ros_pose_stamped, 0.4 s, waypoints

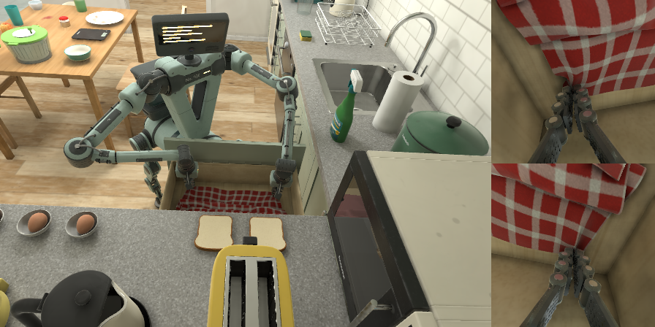R 314 -218 669, -18 17 -97, -71 -71 0, 2. L 596 28 668, -18 18 -97, -70 -71 0, 2. Camera 1059 -709 1686, -47 53 -70, 70 71 6
right_pose: {position: {x: 0.3137, y: -0.2178, z: 0.6689}, orientation: {x: -0.917, y: 0.380, z: 0.115, w: 0.047}}
right_gripper: {position: 0.0025}
left_pose: {position: {x: 0.5964, y: 0.0284, z: 0.6683}, orientation: {x: -0.917, y: 0.377, z: 0.121, w: 0.050}}
left_gripper: {position: 0.0023}

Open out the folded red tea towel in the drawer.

right_pose: {position: {x: 0.3381, y: -0.2421, z: 0.8108}, orientation: {x: -0.921, y: 0.382, z: 0.049, w: 0.057}}
right_gripper: {position: 0.0048}
left_pose: {position: {x: 0.6068, y: 0.0181, z: 0.8063}, orientation: {x: -0.923, y: 0.384, z: 0.012, w: 0.006}}
left_gripper: {position: 0.0000}
